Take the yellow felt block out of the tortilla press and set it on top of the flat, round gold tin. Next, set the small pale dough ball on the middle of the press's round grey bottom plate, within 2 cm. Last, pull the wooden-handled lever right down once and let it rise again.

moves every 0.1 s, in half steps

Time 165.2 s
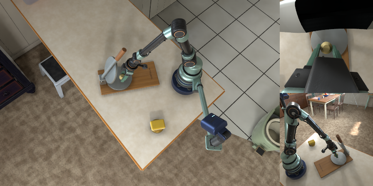C568 R484831410466594500501501600040

hold
hold
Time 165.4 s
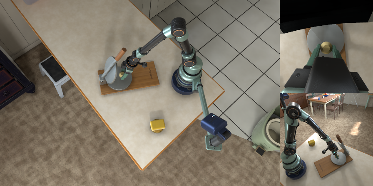C568 R484831413466594501502500600040

hold
R492514498
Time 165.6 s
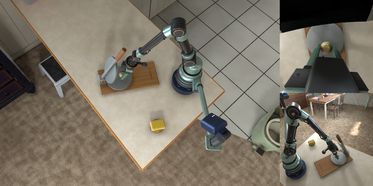C568 R484831413466594501502500600040

R485528496
R482530495
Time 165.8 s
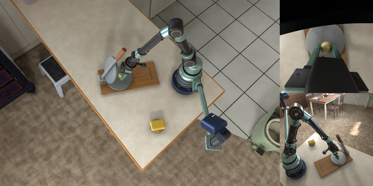C568 R483834413467594500502500600040

R483526497499500503500
R486518497
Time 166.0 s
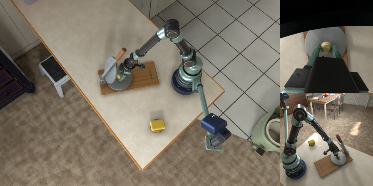C568 R481837412466594500502500600040

R491510497500500500518
hold
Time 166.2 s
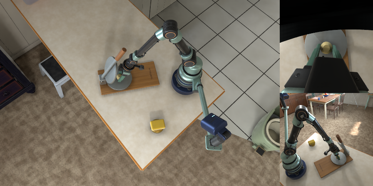C568 R480838412466594500502501600040

hold
hold
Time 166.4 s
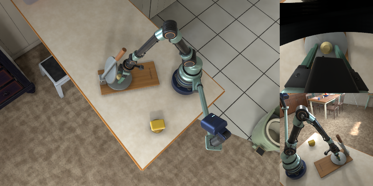C568 R480838412466594500502501600058

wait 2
R514482503
R529458507500500500504
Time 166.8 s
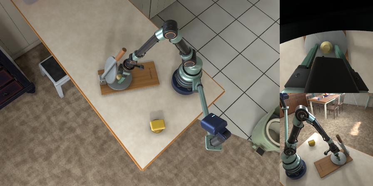C568 R481837412466594500502500600058

R541432511501500497500
R549416513501500494503
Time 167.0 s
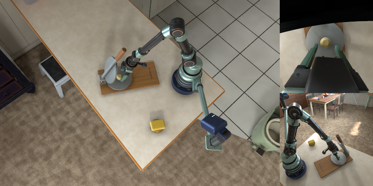C568 R485830413467594501502500600062

R550412510502498492500
R550414507501498487500
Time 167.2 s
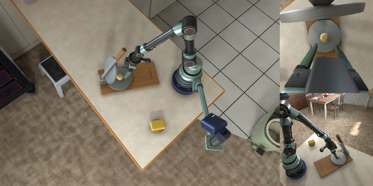C568 R490820414469595501502500600061

R551412512501496487500
R553408515501496487503
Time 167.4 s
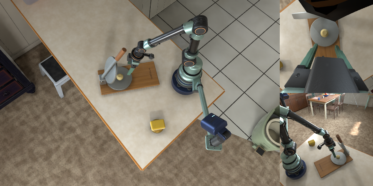C568 R496811415473596501501499600061

R553408515501496487500
R545410513502496484500
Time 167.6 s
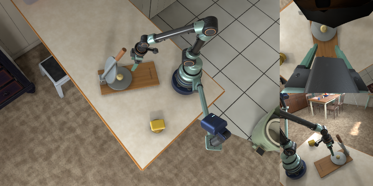C568 R501801416477597501499498600063

R526414507501490480500
R503420501499484474500
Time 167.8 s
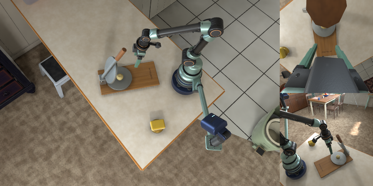C568 R504794417481598501497498600064

R474436498499480474500
R449452496499478477500
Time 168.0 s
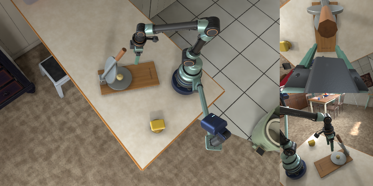C568 R504786417491600500491499600064

R433464489499482484500
R430474484500488493500
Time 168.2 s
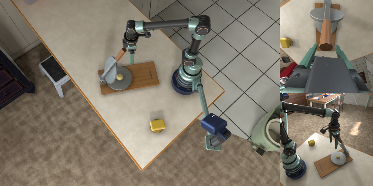C568 R496781416500600500482500598064

R438486483
R452494486500496500500
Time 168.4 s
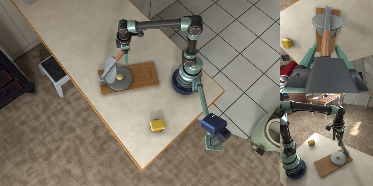C568 R489779414501600499479501598064

R473498492
R491500497
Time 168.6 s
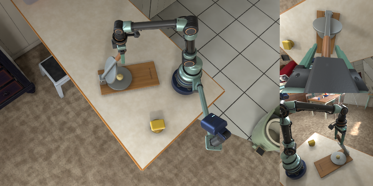C568 R485779413501600499478501598064

hold
hold
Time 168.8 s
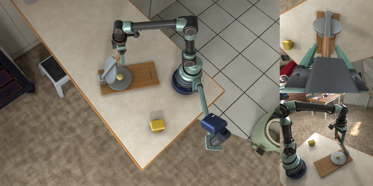C568 R485779413501600499478501598064

R500500500501500502460
R500500500500500500460
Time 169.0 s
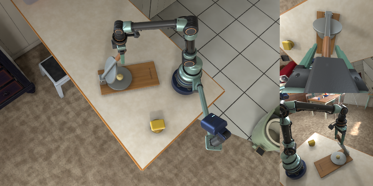C568 R485779413500600499478501598064

R500500500500500500460
R500500500500500500463
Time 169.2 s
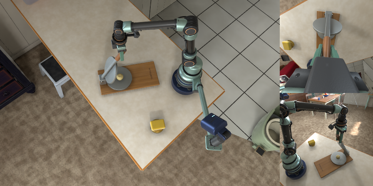C568 R485779413500600499478501598026

hold
R500500500500500500492
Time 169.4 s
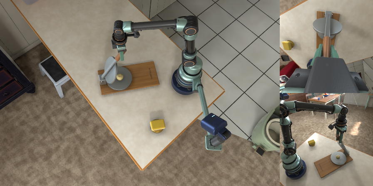C568 R485779413500600499478501598026

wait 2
R503502501
R519512504
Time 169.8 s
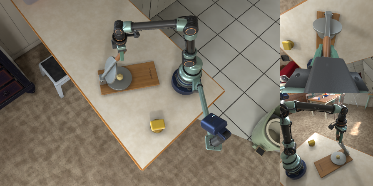C568 R485779413500600499478501598026

R538526506
R560542511
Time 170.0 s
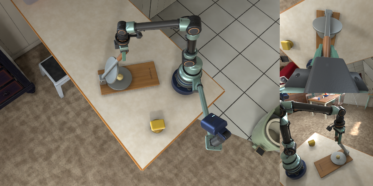C568 R489781414498600500478500598026

R573556512499500496500
R574566511499500496505
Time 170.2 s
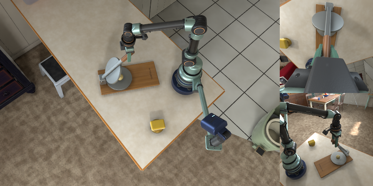C568 R496786416498600500479500598026

R570570511499500496492
R565578512
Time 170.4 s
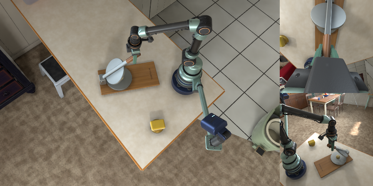C568 R502792417498600500479500598026

R558582512
R553586511499500496500
